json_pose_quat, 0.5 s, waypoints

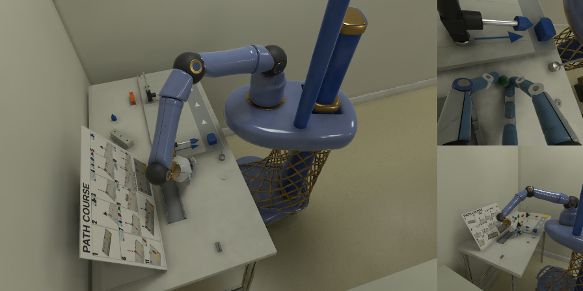R 352 280 18, -24 -63 -74, -94 35 0, 14, tips 0 -30 147, 7 2 148, -6 3 148. Base. Camera 207 883 868, 4 -64 -77, -100 -4 -1
{"arm": {"position": [0.352, 0.280, 0.018], "rotation": [0.296, 0.533, -0.766, 0.205], "gripper": 0.014, "thumb": [0.000, -0.030, 0.147], "index": [0.007, 0.002, 0.148], "middle": [-0.006, 0.003, 0.148]}, "base": [0.000, 0.000, 0.000]}

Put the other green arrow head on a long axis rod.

{"arm": {"thumb": [0.000, -0.018, 0.143], "index": [-0.012, -0.007, 0.136], "middle": [0.012, -0.006, 0.136]}}
